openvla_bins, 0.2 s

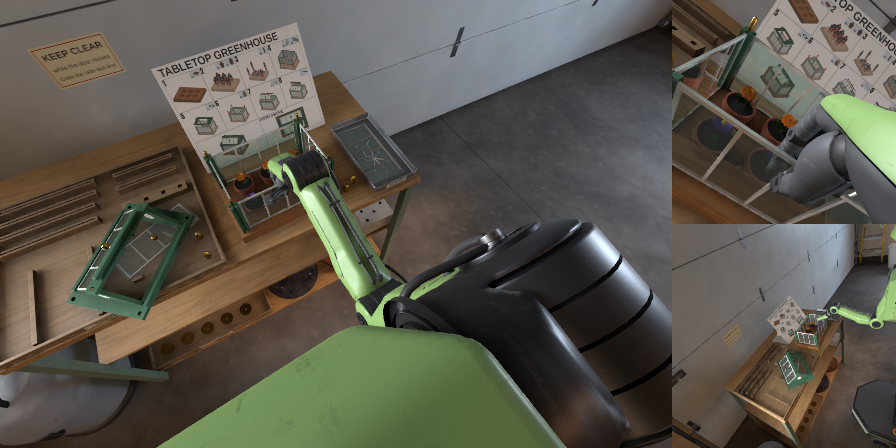R -128 -88 769, -4 42 91, -52 -79 34, 0, tips 15 41 124, 24 55 125, 6 55 125, -10 38 58. Base. Camera 756, 0 -49 -87

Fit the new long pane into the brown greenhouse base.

128 129 130 128 128 128 0 128 123 130 128 130 129 128 130 129 128 128 128 128 128 128
